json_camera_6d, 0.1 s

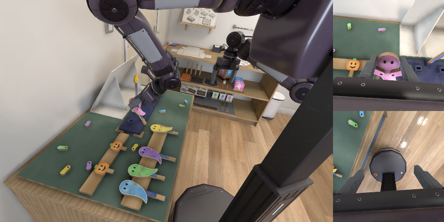R 297 -162 895, -11 82 57, 94 -10 33, 110. L -143 -42 745, -78 39 49, 24 -54 81, 50. Base. Camera 1383, 11 -81 -57
{"right": {"position": [0.297, -0.162, 0.895], "rotation": [-0.326, -0.569, 0.755, 0.939, -0.103, 0.328], "gripper": 0.110}, "left": {"position": [-0.143, -0.042, 0.745], "rotation": [-0.583, -0.744, -0.327, 0.236, -0.540, 0.808], "gripper": 0.050}, "base": [0.000, 0.000, 0.000]}

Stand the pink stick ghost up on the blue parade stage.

{"right": {"position": [0.297, -0.163, 0.894], "rotation": [-0.326, -0.570, 0.754, 0.939, -0.102, 0.328], "gripper": 0.110}, "left": {"position": [-0.144, -0.048, 0.747], "rotation": [-0.520, -0.775, -0.360, 0.236, -0.535, 0.812], "gripper": 0.040}, "base": [0.000, 0.000, 0.000]}
